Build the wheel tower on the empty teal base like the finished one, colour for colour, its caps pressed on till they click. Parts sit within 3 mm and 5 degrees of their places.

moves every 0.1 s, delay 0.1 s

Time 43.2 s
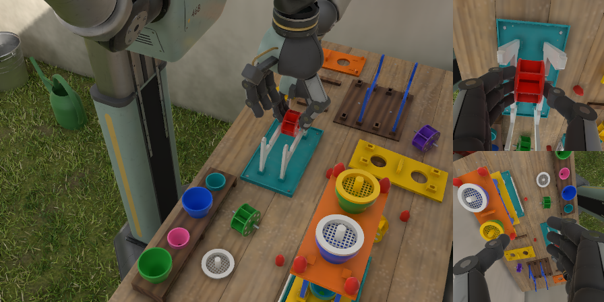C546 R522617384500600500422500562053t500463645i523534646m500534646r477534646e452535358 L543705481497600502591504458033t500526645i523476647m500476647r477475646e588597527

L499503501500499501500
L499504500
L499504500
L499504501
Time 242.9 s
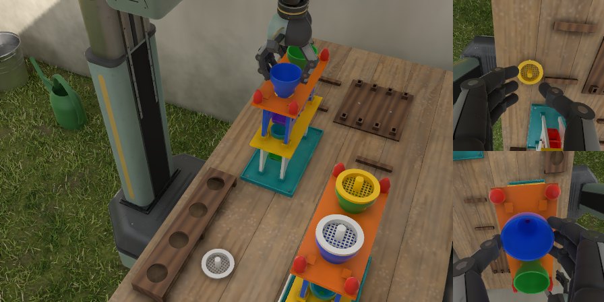C546 R532653458499600499410500543068t500456645i523534646m500541647r477533647e488552406 L548699547498600500591502458029t500524645i523478647m500478647r477478646e566591608

R499504500
R499504500
R498504500
R498503500
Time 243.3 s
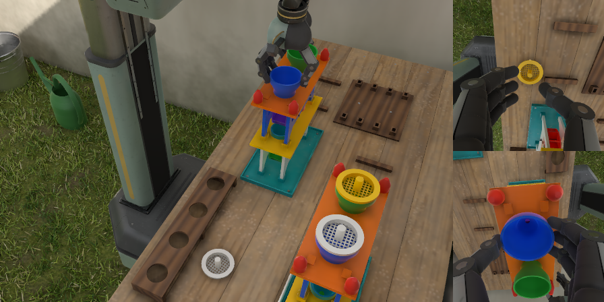C546 R532655458499600499410500543068t500456645i523534646m500541647r477533647e489553406 L548698547498600500591502458029t500524645i523478647m500478647r477478646e566591608

R498502500
hold
hold
R499499500
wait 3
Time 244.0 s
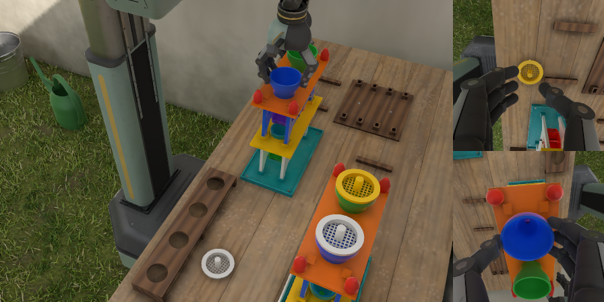C546 R532656458499600500410500543068t500456645i523534646m500541647r477533647e489554406 L548699547498600500591502458029t500524645i523478647m500478647r477478646e566591608

R498501500t500533493i500481496m500482497r500482496 L497503493
R498501499500501500500t500515499i500491499m500492500r500492499 L495509486
R499501499t500499500i500500501m500500501r500500501 L494516483501500501500
R499501499500500500500i500501500m500501500r500501500 L494522484
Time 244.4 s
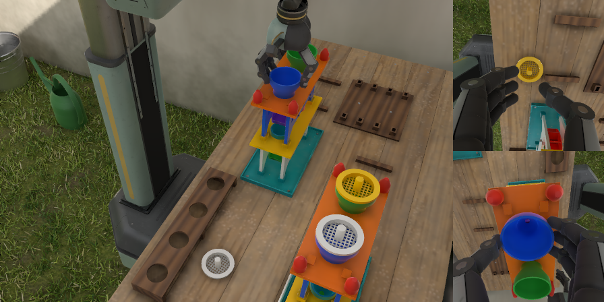C546 R532656458499600500410500543069t500455645i523534647m500541647r477533647e489554406 L547702543498600501591502458029t500524645i523478647m500478647r477478646e568592604

L496525489500500501500
Rt500501500i500501500m500501500r500501500 L497526495500500501500
Rt500499500i500502500m500502500r500502500 L498522498
R498499500t500495500i500507500m500506500r500506500 L498517499
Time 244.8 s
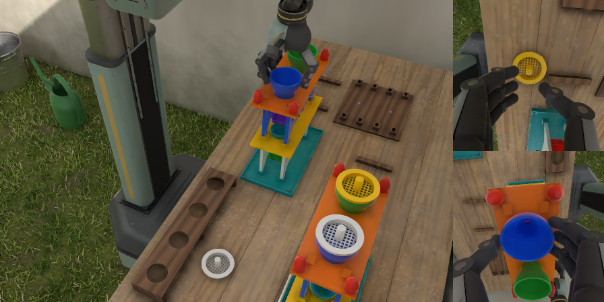C546 R532656458499600499410500543072t500453645i523536647m500543647r477535647e489554406 L546713539496600502591504458029t500524645i523478647m500478647r477478646e571599595

R498490499t500491500i500515499m500508499r500515499 L499509500
R497479497t500491501i500514500m500508500r500515500
R490476487t500496500i500509500m500504500r500510500
R482480475t500499500i500503500m500501500
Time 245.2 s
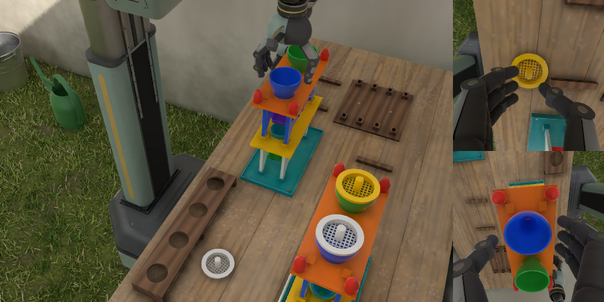C546 R531650456499600499410500543088t500445645i523550647m500551647r477549647e487552406 L546716539496600501590504458029t500524645i523478647m500478647r477478646e571603594

R476488465t500502500
R472497459t500502500e461503476
R473509459e463508477
R474518462t500501500
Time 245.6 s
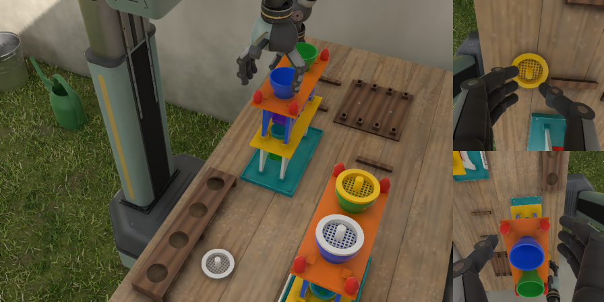C546 R522647443500600500410500543087t500446645i523551647m500551647r477551647e471551396 L546716539496600501591504458029t500524645i523478647m500478647r477478646e571602595

R477526467
R480533471
R482540474
R484542478
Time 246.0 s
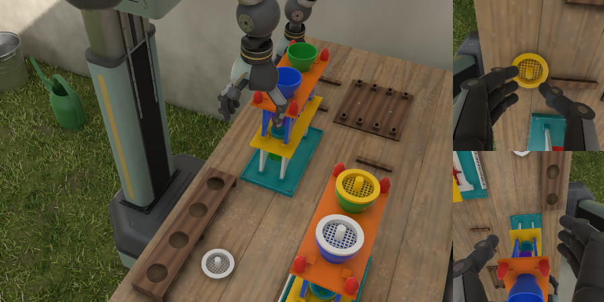C546 R512660427499600500410499543086t500447645i523551647m500551647r477551647e459560386 L546716539496600501591504458029t500524645i523478647m500478647r477478646e571603594

R485543479
R486542480
R485542480e488532491
R486541481499501500500e486537491 Le501496495
